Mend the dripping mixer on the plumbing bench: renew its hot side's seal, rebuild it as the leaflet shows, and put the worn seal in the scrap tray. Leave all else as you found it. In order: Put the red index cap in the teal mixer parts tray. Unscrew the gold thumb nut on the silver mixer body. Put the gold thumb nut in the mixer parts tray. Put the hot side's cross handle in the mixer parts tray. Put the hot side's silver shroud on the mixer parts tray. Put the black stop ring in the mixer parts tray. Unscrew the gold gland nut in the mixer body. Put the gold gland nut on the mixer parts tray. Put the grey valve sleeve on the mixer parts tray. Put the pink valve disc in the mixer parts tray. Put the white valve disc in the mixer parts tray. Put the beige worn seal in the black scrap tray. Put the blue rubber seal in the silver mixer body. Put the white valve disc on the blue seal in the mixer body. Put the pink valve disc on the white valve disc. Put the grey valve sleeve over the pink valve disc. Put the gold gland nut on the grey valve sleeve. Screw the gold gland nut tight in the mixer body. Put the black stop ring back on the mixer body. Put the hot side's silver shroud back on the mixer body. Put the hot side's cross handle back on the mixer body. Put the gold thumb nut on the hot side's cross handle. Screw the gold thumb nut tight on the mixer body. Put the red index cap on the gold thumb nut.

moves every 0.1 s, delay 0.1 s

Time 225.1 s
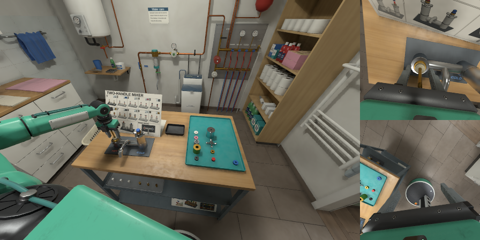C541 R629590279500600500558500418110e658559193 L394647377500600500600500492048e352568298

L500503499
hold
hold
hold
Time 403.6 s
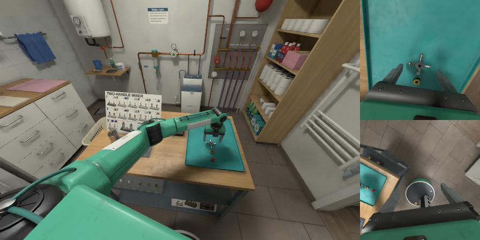C541 R629591279500600500558500418110e657559193 L550659379500600500600500493090e464602343

L499503499
L499503500
L499503499
L499503499
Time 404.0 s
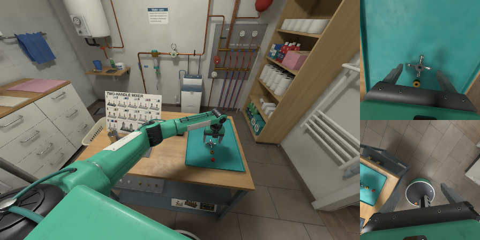C541 R629591279500600500558500418110e657559193 L550661379500600500600500493090e464603343

L499502499
hold
hold
hold
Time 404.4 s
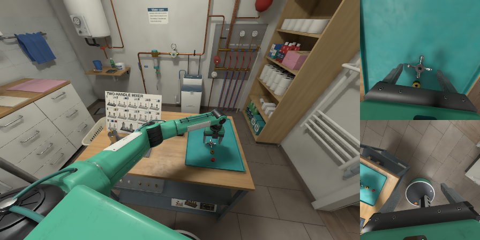C541 R629591279500600500558500418110e657559193 L550662379500600500600500493090e464603342

hold
hold
L497499500
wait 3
L499503499
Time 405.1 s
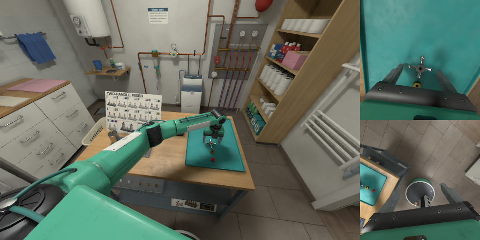C541 R629591279500600500558500418110e657559193 L550662379500600500600500493090e464603343

L499506499
L498508499
L498507500
L499506500
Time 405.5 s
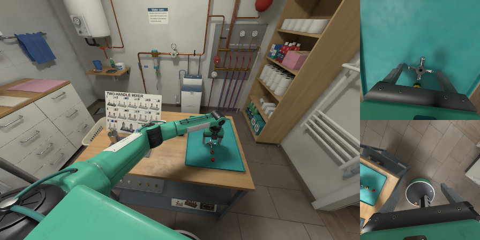C541 R629591279500600500558500418110e657559193 L550665379500600500600500493090e464604342

L499503499
L499501499
hold
L499499499500500500494
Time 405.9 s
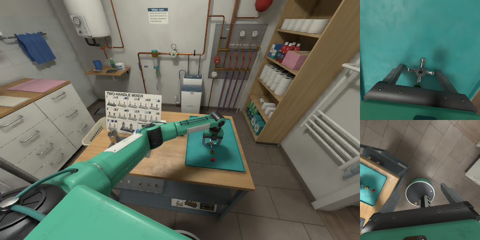C541 R629591279500600500558500418110e657559193 L550667379500600500600500493090e464605342

hold
L499499500500500500494
hold
L499499499500500500494
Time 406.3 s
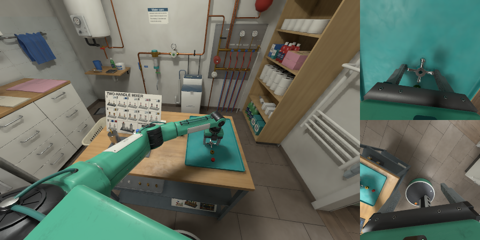C541 R629591279500600500558500418110e657559193 L550667379499600500600501493078e465605341

hold
L498499499500500499494
hold
L499499500500500500494
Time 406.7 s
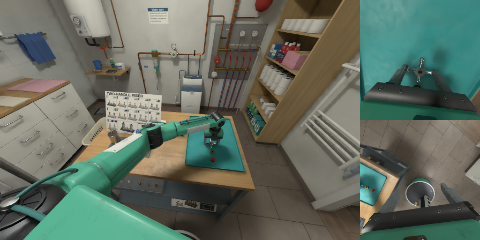C541 R629591279500600500558500418110e657559193 L550667379500600500600500493071e464605341

hold
L499499499
hold
hold
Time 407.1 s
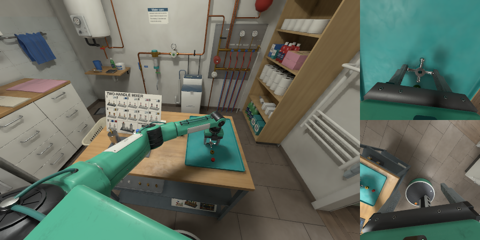C541 R629591279500600500558500418110e657559193 L550667379500600500600500492071e465605341

L499495499
L499492499
L499488499
L499485499
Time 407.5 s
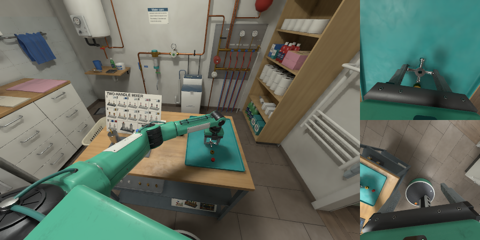C541 R629591279500600500558500418110e657559193 L550665379500600500600500493071e464605342

L499478500
L498471500
L497466499e497485508
L493463499
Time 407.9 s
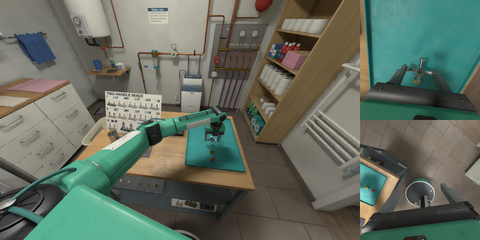C541 R629591279500600500558500418110e657559193 L550655379500600500600500492071e463602343

L485466500
L476471500
L463479500
L454484500
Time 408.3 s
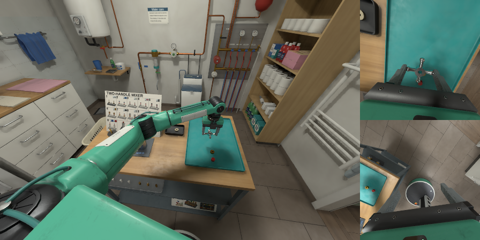C541 R629591279500600500558500418110e656559193 L542641379500600500600500492071e457596347

L447487499e452498503
L445487499
L444486499
L444487498
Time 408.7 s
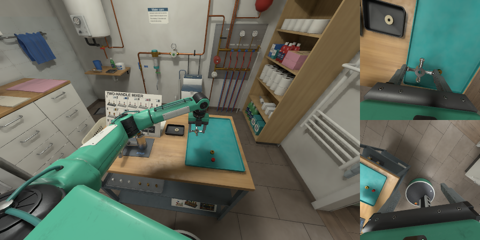C541 R629591279500600500558500418110e657559193 L521636379500600500600500492071e436596348

L445486498
L445486498
L444487499e452490490
L444487499
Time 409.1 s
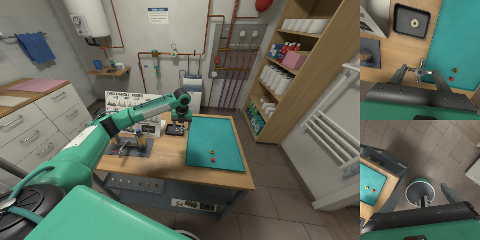C541 R629591279500600500558500418110e657559193 L498630378500600500600500492071e415595345

L445487499
L445486499
L445486499
L445487499
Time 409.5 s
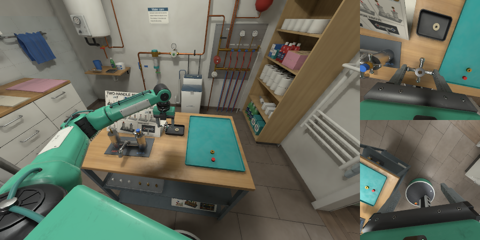C541 R629591279500600500558500418110e657559193 L474624378500600500600500492071e395589339

L445489499
L445491499e461483474
L445493499
L444495499
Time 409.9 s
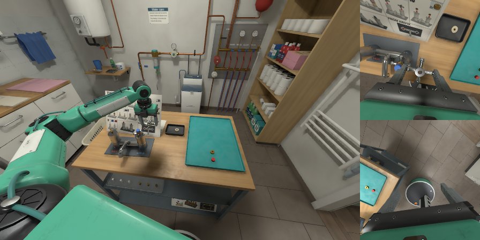C541 R629591279500600500558500418110e657559193 L451621378500600500600500492071e377584328

L447497498
L449498498
L452499498
L454499499
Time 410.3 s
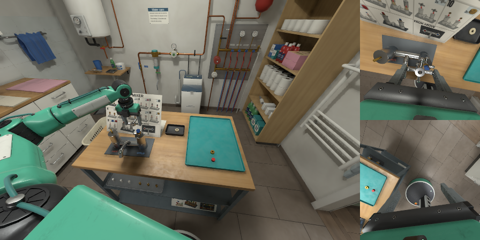C541 R629591279500600500558500418110e657559193 L429620378500600500600500492071e363577315

L454499499
L454499498
L456498498
L459498499
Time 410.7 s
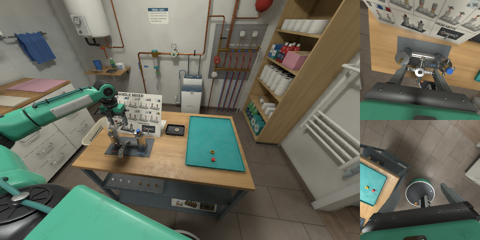C541 R629591279500600500558500418110e657559193 L409620377500600500600500492071e355570304

L466500499
L474504499
L484509498
L492512498
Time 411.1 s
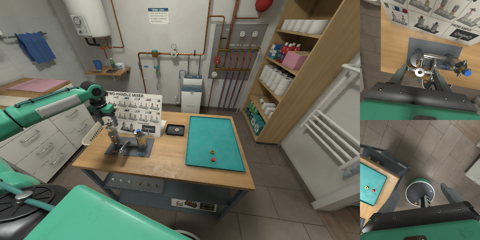C541 R629591279500600500558500418110e658559193 L396622377500600500600500492071e351565296

L497511499
L499509499
L500505499
L500502499
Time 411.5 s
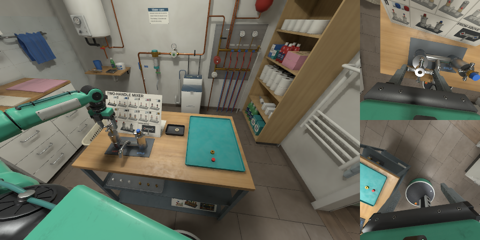C541 R629591279500600500558500418110e658559193 L394627377500600500600500492071e350565295

hold
hold
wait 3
L502498498
hold
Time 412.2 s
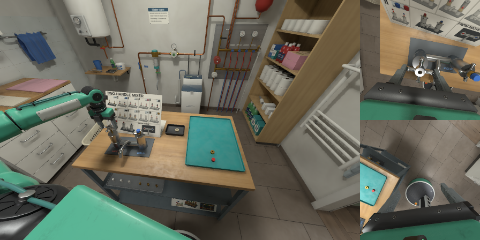C541 R629591279500600500558500418110e658559193 L394627377500600500600500493071e350565295

L501499499
hold
hold
L500500499
L500501498
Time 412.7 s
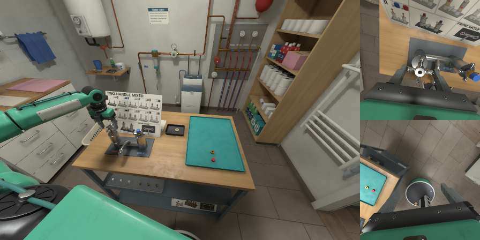C541 R629591279500600500558500418110e658559193 L395627377500600500600500493071e351565295

L500503498
L499503499
L499503499
L500503499
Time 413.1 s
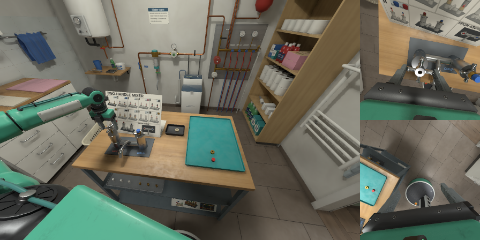C541 R629591279500600500558500418110e658559193 L395629377500600500600500493071e351565296

L500503499
L500503499
L500503499
L500502499
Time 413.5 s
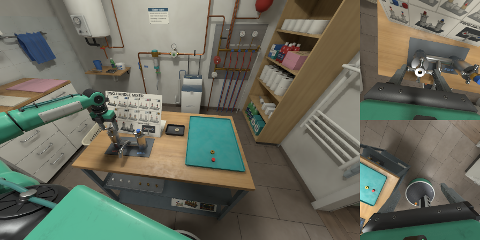C541 R629591279500600500558500418110e658559193 L395631377500600500600500493071e351566296

hold
hold
hold
L500501499
L500504499
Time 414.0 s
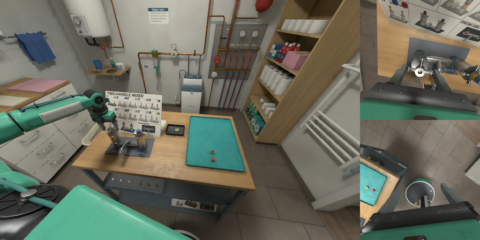C541 R629591279500600500558500418110e658559193 L395631377500600500600500493071e351566296

L500505499
L500505499
L500506498
L500506498
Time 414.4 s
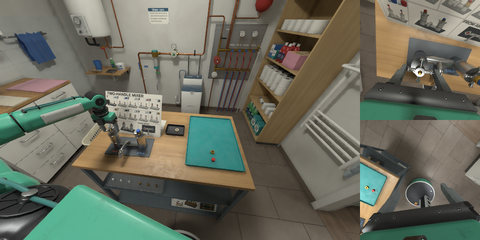C541 R629591279500600500558500418110e658559193 L395634377500600500600500493071e351566296

L500504499
L500502499
L500501499
L500501498
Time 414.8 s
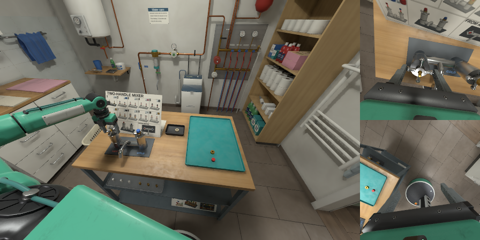C541 R629591279500600500558500418110e658559193 L395636377500600500600500492071e351566296

L500502498
L500502499
L501502499
hold
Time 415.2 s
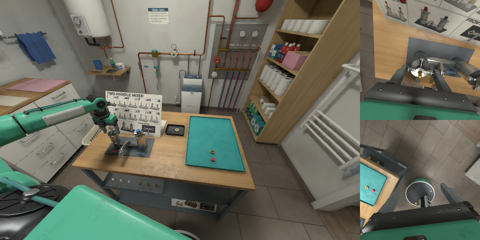C541 R629591279500600500558500418110e658559193 L394637377500600500600500493071e351567296

hold
hold
L500502499
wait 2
L500500499
L500499499500500500519
hold
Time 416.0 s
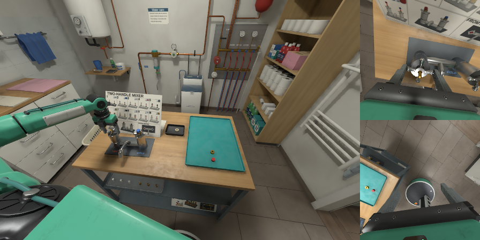C541 R629591279500600500558500418110e657559193 L394637377499600500600501493071e351567297

hold
hold
L500499499
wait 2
L500495499
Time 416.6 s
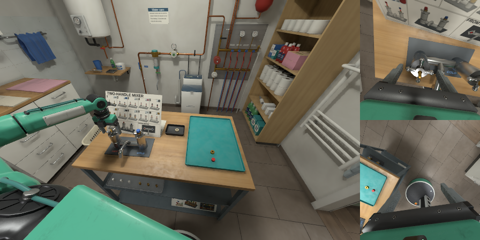C541 R629591279500600500558500418110e658559193 L395637377499600500600501493090e351567296

L500489499
L500481499
L500475499
L501472499
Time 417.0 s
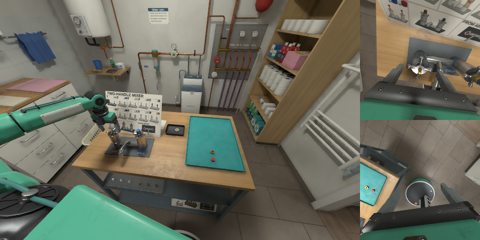C541 R629591279500600500558500418110e658559193 L395632377499600500600501493090e351566296

L503473499
L510479498
L518486497
L530493497
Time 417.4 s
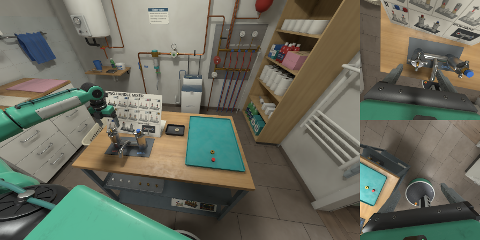C541 R629591279500600500558500418110e658559193 L398622377499600500600501493090e351565296

L540497496
L549500494e513514523
L553500494
L555499494
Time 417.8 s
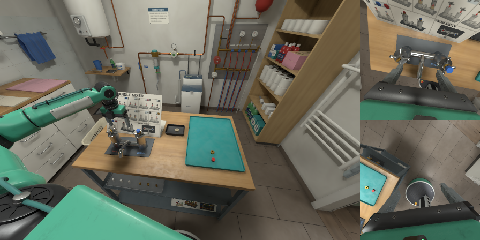C541 R629591279500600500558500418110e658559193 L416621375499600500600501493090e355570303

L555499494500500499494
L555499494
L555500494500500500494
L555502494
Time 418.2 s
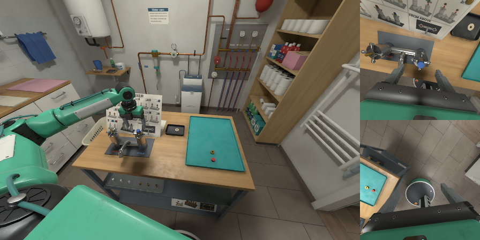C541 R629591279500600500558500418110e657559193 L439621373500600500600500493078e364578316

L555505494500500500494e535516531
L554507493
L553508493500501499494
L553510493
